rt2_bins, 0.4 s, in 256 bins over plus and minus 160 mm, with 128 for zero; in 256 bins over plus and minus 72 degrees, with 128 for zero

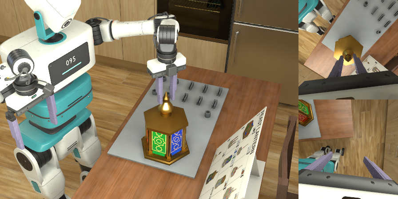R 274 -291 1167, 0 0 -100, 0 -100 0, 128. L 489 124 1135, 1 0 -100, 48 88 0, 39. Base. Camera 1096 -835 1997, -46 65 -61, 82 57 -1

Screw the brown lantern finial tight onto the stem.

0 128 128 128 128 128 128 0 128 128 128 128 128 145 177 128 128 128
